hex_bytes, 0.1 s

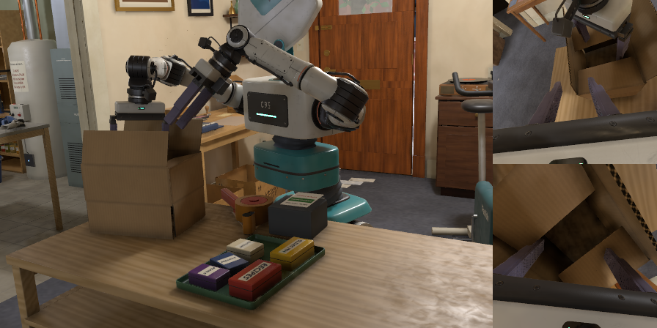R -315 340 1470, -10 99 -4, -93 -11 -35, 124. L -189 215 1361, -68 73 -3, 32 34 89, 54. Base. Camera 517, -1 24 97, 100 6 0

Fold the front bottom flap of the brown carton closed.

800800800800800800059800800800800800800941800800800
